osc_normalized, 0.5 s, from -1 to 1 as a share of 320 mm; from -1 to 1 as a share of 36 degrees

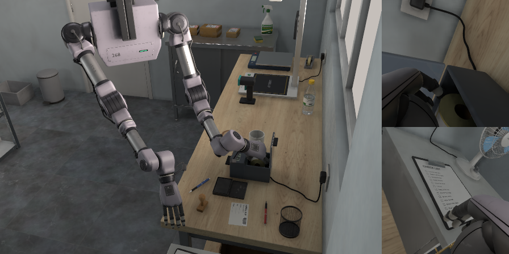R 621 40 984, 0 0 -100, 100 0 0, 96, tips 15 -12 123, 26 105 124, 5 106 125, -16 106 122, -40 102 103. L 416 488 986, -47 33 -82, -53 -85 -3, 40, tips 15 -9 125, 24 -83 126, 5 -45 62, -12 -43 56, -28 -40 50. Base. Camera 1649 -138 2061, -82 20 -54, 27 96 -5

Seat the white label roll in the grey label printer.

[0.000, 0.000, 0.000, 0.000, 0.000, 0.000, -1.00, 0.000, 0.000, 0.000, 0.000, 0.000, 0.000, 0.000, 0.000, 0.000, 0.000, 0.000, 0.000, 0.000, 0.000, 0.000, 0.001, 0.000, -0.037, 0.000, 0.000, 0.000, 0.48, 0.000, 0.000, 0.000, 0.000, 0.000, 0.000, 0.000, 0.000, 0.000, 0.000, 0.000, 0.000, 0.000, 0.000, 0.000, 0.000, 0.000, 0.000]
